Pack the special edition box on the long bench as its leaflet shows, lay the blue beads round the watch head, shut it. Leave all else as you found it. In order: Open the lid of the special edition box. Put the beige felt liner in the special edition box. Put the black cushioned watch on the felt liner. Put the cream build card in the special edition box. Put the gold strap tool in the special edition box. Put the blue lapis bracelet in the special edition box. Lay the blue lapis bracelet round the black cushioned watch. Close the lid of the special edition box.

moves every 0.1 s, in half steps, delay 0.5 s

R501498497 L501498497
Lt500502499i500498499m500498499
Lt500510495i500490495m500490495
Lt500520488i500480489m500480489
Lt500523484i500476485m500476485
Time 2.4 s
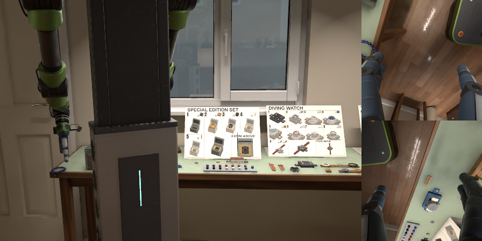C513 R450637697500600500465500594126t500425646i512574647m488574647e477550639 L365637667500600500535500406126t500575645i512426647m488426647e380549605

Lt500518486i500481486m500481486
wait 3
R501496497503500501500 L499498496501502502500t500499500i500501501m500501501
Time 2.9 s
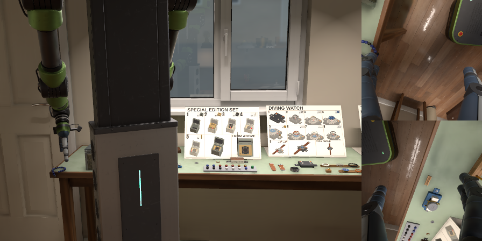C513 R450637697500600500465500594126t500425646i512574647m488574647e477550639 L365637667500600500535500406126t500589638i512412640m488412640e380549605

R504488501515502505500 L486500484502508506500t500490507i500510506m500510506
R509474501527502512500 L468500469507518513500t500487509i500513508m500513508
R518448504542504517500 L447502447514532521500t500489508i500512508m500512508
R527424505554506521500 L430502429519546529500t500496502i500502501m500502501
R537396508560508521500 L416498411510554535500t500499501i500502501m500502501
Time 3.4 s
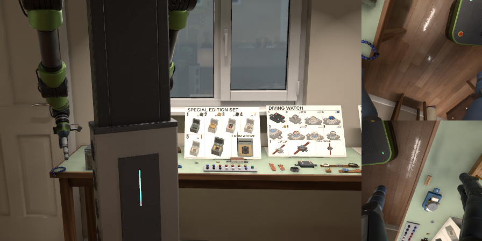C513 R450637697500600500465500594126t500425646i512574647m488574647e477550639 L365637667500600500535500406126t500601628i512399630m488399630e380549605

R544374512563508522500 L398492398496560535500t500494503i500505503m500505503
R546356518560508519500 L388482387487562536500t500484508i500514507m500514507
R549346525557510516500 L381474379488564538500t500501500i500500501m500500501
R549338530551510514500 L381464374497566539500t500504498i500498499m500498499
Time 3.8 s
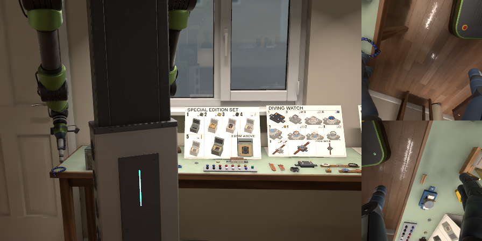C513 R451635698496600509466490594126t500425646i512574647m488574647e482556630 L362638664496600502529503404126t500591635i512409636m488409636e381553599

R549334531548512511500 L384456369508570540500i500496498m500496498
R549332531546510511500 L388452370515570537500
R549334531546512509500 L393450370519568536500
R549340530544510510500 L398450368521562531500
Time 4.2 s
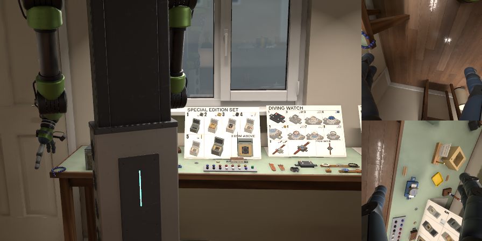C513 R458615701484588545474452584126t500425646i512574647m488574647e491563609 L344637648479597511492509401126t500582640i512416640m488416640e385561580

R546346528541510509500 L403452364520554527500
R543364525539510508500 L412454357516540522500
R537386521536508506500 L420456352512528517500
R529414517531506504500 L430460344
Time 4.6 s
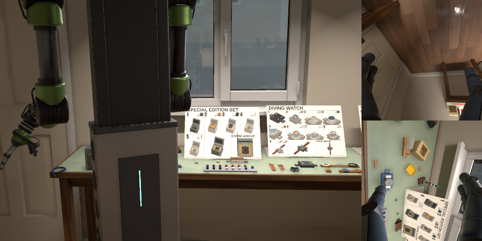C513 R465587707482570569483429568126t500425646i512574647m488574647e495564602 L324631627467591524453506412126t500586639i512415640m488415640e393565555

R520440510524504502500 L436466336
R513464506516504503500 L446470330502500506500
R506482500 L458472326501500504500
L476474328501504504500
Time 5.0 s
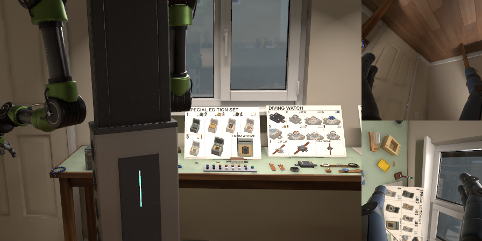C513 R473561712483551584491414550126t500425646i512574647m488574647e495564603 L308623606467583545426508433126t500586638i512415640m488415640e409563544

L490474334504506505500
R501498497 L501476353504508505500
L509478376504508505500
L512484407501508504500
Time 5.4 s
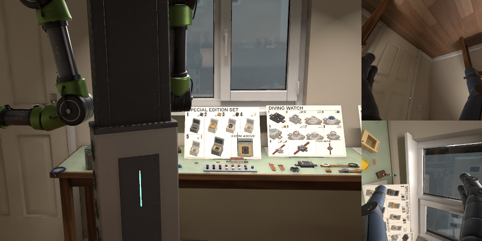C513 R477549715485538591494407537126t500425646i512574647m488574647e496564603 L297617581467580551422507438126t500586638i512415640m488415640e414563552

L512488437501506504500
L508492463
hold
hold
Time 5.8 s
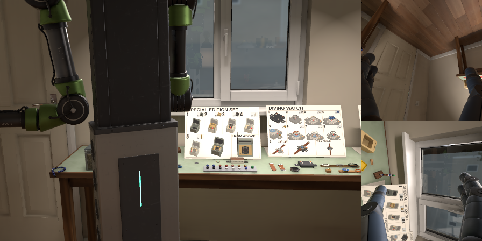C513 R477548715485536592495407536126t500425646i512574647m488574647e496564602 L294613554467578553420507441126t500586638i512415640m488415640e409564560

hold
L501500497
hold
hold
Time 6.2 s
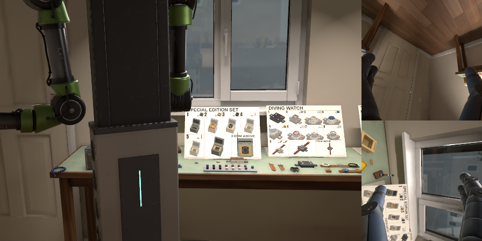C513 R477548715485536592495407536126t500425646i512574647m488574647e496564602 L296611541468577555417506444126t500586638i512415640m488415640e404564561

R503498497
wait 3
B501499499
B504495494
B509487486
B515479476
L508494506 B521471468
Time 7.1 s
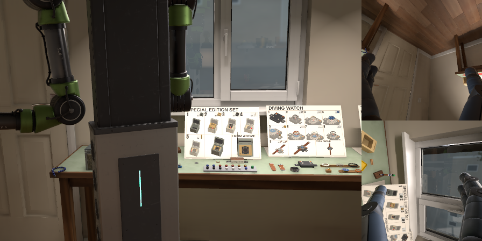C513 R477548715485536592495407536126t500425646i512574647m488574647e496564602 L296611540467577555417506444126t500586638i512415640m488415640e404564561

R510506509 B526464460
B530458453
B533453447
B536448443
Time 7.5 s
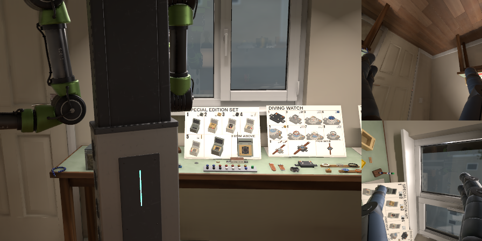C513 R481547715487536593495407535126t500425646i512574647m488574647e498564604 L296612545469577556416506446126t500586638i512415640m488415640e406564564

B537445440
B538444438
B538444437
B538444438
